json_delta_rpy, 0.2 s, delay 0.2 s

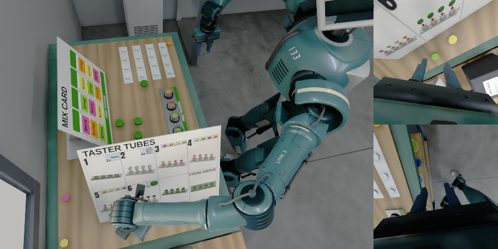R 405 -218 94, -1 0 -100, -81 -59 0, 41. L 453 585 86, -1 0 -100, -96 27 1, 41. Base. Camera 337 682 945, 5 -50 -86, -97 -24 9

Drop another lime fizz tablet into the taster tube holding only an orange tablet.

{"left": {"position": {"x": -0.2, "y": -0.3, "z": -1.1}}}
